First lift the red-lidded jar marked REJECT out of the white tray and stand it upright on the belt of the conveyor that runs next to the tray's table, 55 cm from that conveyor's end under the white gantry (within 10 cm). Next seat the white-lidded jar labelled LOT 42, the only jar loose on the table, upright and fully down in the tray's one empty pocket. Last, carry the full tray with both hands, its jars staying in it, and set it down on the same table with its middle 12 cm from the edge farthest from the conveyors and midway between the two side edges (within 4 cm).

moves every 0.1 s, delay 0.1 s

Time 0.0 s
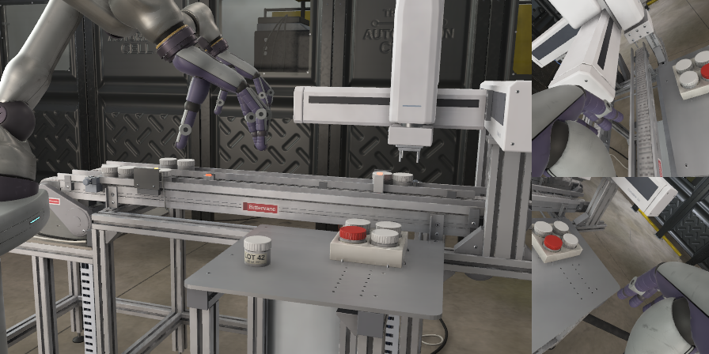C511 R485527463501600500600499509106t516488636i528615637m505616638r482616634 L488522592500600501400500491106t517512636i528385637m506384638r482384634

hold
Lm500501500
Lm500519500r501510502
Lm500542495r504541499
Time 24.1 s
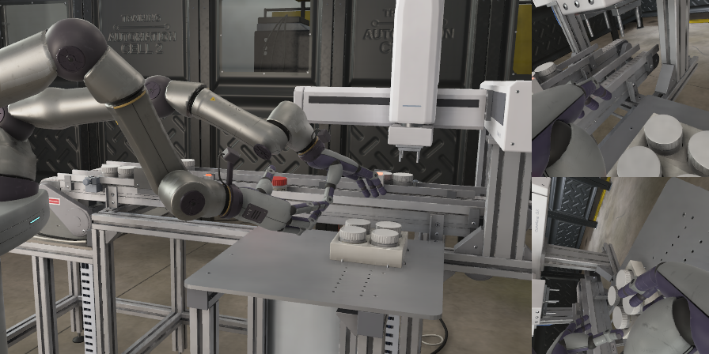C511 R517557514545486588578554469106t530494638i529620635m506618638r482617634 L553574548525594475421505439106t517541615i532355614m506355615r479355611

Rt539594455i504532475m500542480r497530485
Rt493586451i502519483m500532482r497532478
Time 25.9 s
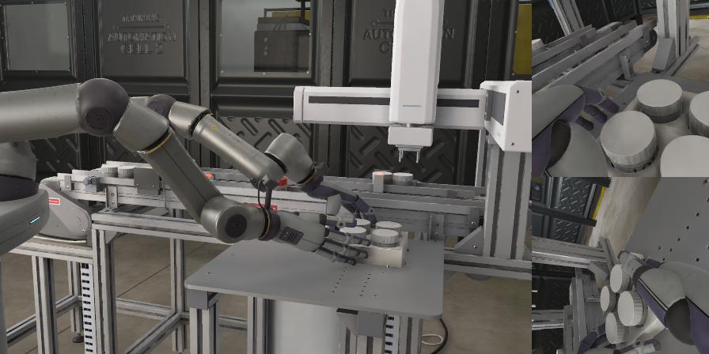C511 R535570526545486588579553469034t562614582i533659606m505670611r478660606 L553592548525594475421505439106t516523630i529377632m506377634r482377630

R502502509t499500500 Lt500497502i499512506m500512504r501512504
R501502508t501500500r500501500 Lt500497502i499511504m500512502r501512502
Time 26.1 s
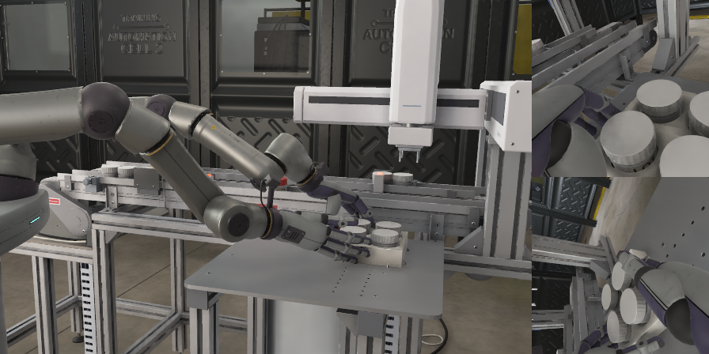C511 R536570527545486588578553468034t562614582i533659606m505670610r478660606 L553592548525594475421505439106t516521631i529383636m505383637r482383633

R500502506t500501500 Lt500496502i499506501m500511500r501510501
Rr500499501 Lt500492504i500497499m500512500r501512500
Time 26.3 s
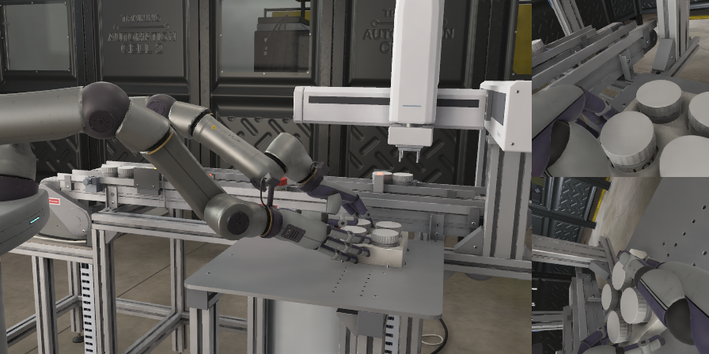C511 R536570528546487588578553466035t563614582i533659606m506671609r478661605 L553592548525594475421505439106t516518633i528388637m506392638r483392634

Rt498501500m500498502 L500501499t500488504m500512500r501511500
Rt495502500 Lt500489503m500512500r501511500
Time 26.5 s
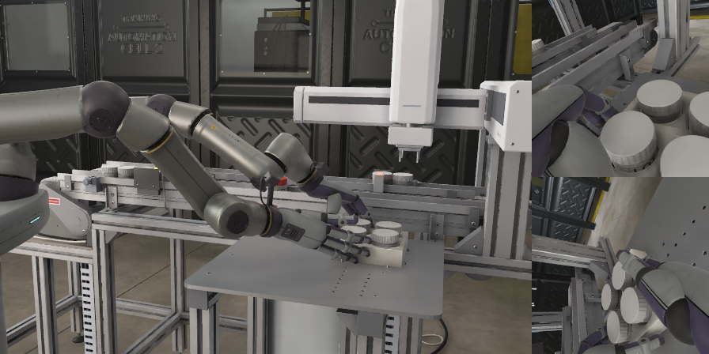C511 R536570528547488588578553466035t563614581i533659606m506671609r478661605 L553592548525594475421505439106t516515635i528385637m506398638r484398634

Rt494502500r500499502 Lm500511500r501511500
R499503504t499500500 Lt501500501i500502501m500499500r499494500
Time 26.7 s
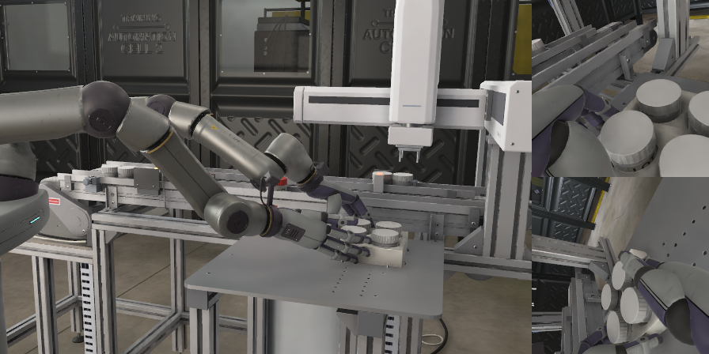C511 R536570528547488588578553466033t559615582i533659606m506671609r478661605 L553592548525594475421505439100t515509636i529383636m505403638r484405634

R500502509t503499500m500498503r500498502 L499500497t502496502i500505502m500501500
R500501515r500499500 L497501495t502489502i500508502m500502499
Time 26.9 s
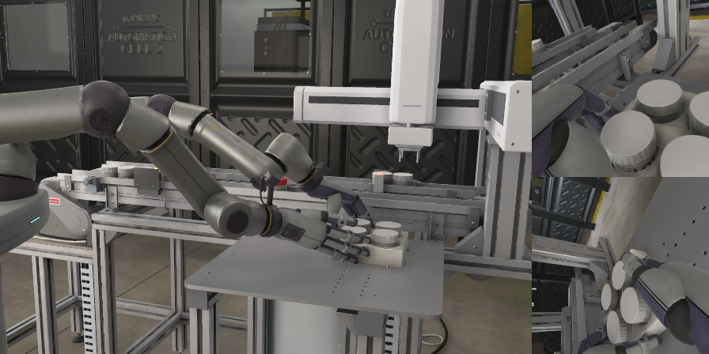C511 R536570528547488587578553466033t558615582i533659606m505671609r478662605 L553592548525594475421505439100t515510636i529384637m506402638r484403634

R501501520m500497504r500499501 L496501493t502489502m500505499
R501502523r500497504 L496501491t503489502i499512503m500510499r500501500
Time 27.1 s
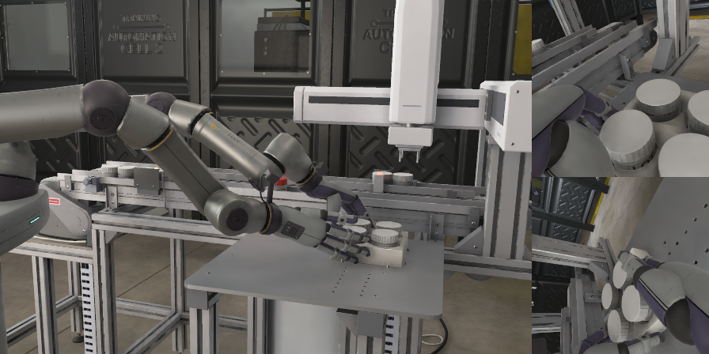C511 R537570530548489587577553464035t561614582i533659606m505674606r477664601 L552592548525594475421505439098t515506637i529383637m506400638r484398634

R501502524t501500500r500496506 L497501490t503492502i499514504m500513499r500503500
R500502524m500493509 L497501489
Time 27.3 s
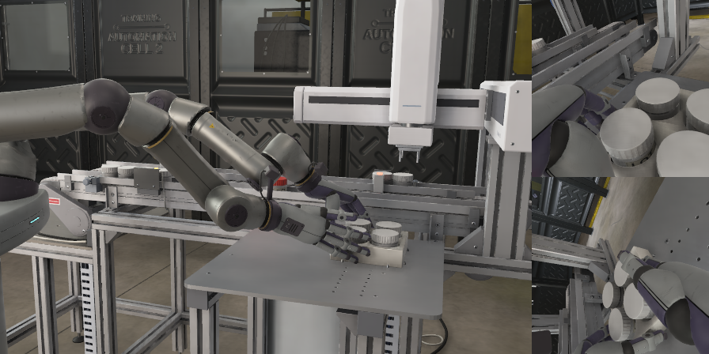C511 R537569532550492586576552461037t562614581i533659606m505677601r477668595 L551592547525594475421505438096t515503638i529382636m506398638r484399634

R500500523t499500500m500490513r501492511 L497500488t502491502i499513504m500511499
R500498519m500487519r501489516 L497498488
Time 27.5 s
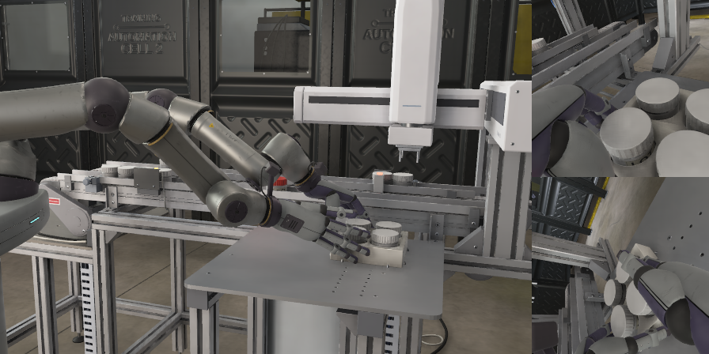C511 R537569534550492586575553461039t562614581i533659606m505681595r476671589 L551592547525594476422505438096t515502638i529381636m506397638r484400634

R499493516m500483524r502486522 L497494488500502499500
R499487514507494496500m500478530r502484525 L498490489500502498500
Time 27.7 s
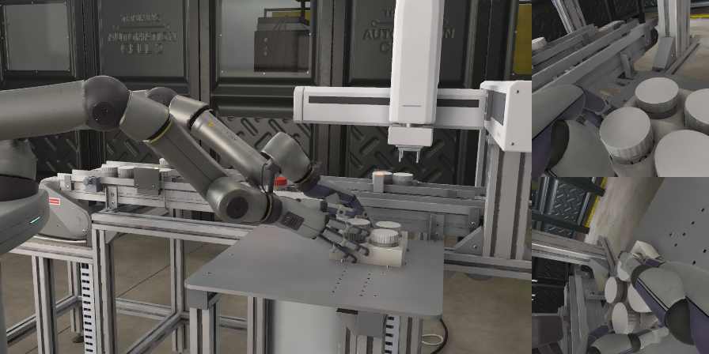C511 R537568535550493586574554461040t561614581i533659606m505682591r476673586 L551591547525594475422504438096t514499639i529379635m505395638r484400634

R500482513m500476532r502481528 L499485489
R501480514m500474532r502480528 L500482488
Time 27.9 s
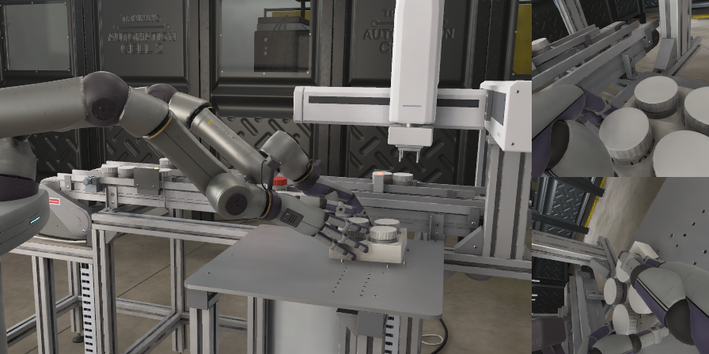C511 R537565535550493586574554461039t561614581i533659606m506680595r476671589 L550590548525594475423504437095t513498639i529379635m505395638r484400634

R501483514m500474531r503479528 L501482487
R501484512m500473530r503479526 L500489483
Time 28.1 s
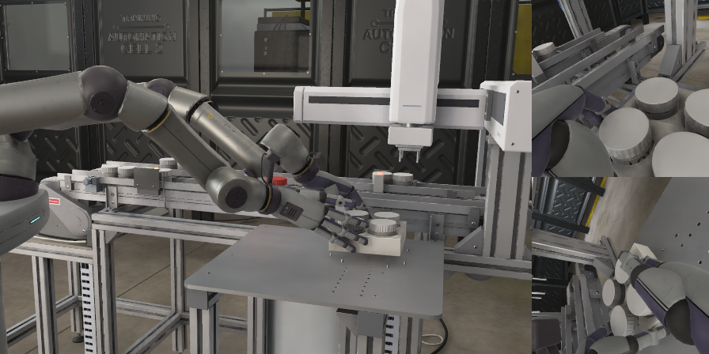C511 R537563536550493586574554461038t561614581i533659606m505679598r477669592 L550586549526593476423505436095t511498639i529379635m505394638r484400634

R501487513m500472530r503478527 L500493482
Rr503477527
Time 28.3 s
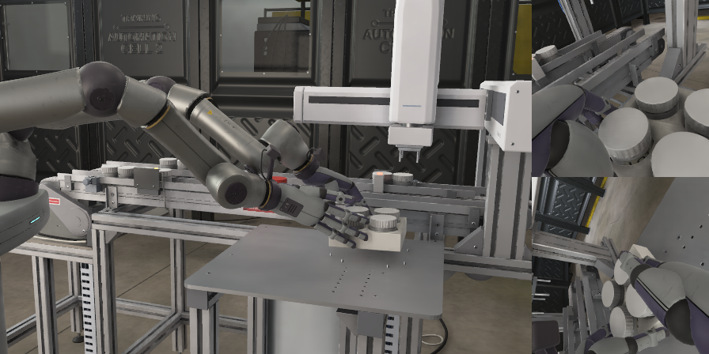C511 R537561535550493586574554461037t561614581i533659606m506677601r477668595 L550584549526594476423505436095t511498639i529379635m505394638r484400634

Rm500471530r503476527
R501494514m500470530r503474528 L500500481
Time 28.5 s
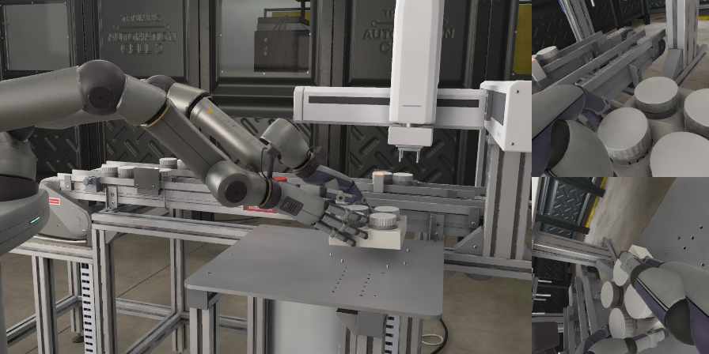C511 R537561535550494586574554461037t561614581i533659606m506676602r477667596 L550584549526594476424505436096t511498639i529378634m505394638r484400634

R501494513m500469530r503472529 L499500479
R497493507m500468530r503471529 L495499473
